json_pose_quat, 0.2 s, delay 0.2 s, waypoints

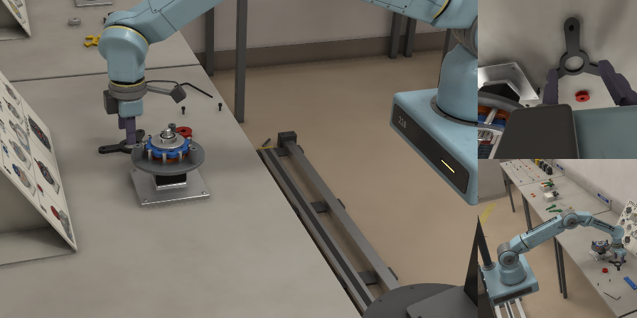R 723 -99 39, 0 0 -100, 6 -100 0, 56. Base. Camera 921 1213 743, -26 -83 -49, -96 29 2
{"arm": {"position": [0.723, -0.099, 0.039], "rotation": [0.001, 1.000, 0.030, 0.000], "gripper": 0.056}, "base": [0.000, 0.000, 0.000]}

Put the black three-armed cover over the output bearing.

{"arm": {"position": [0.723, -0.099, 0.029], "rotation": [0.002, 1.000, 0.029, 0.001]}}
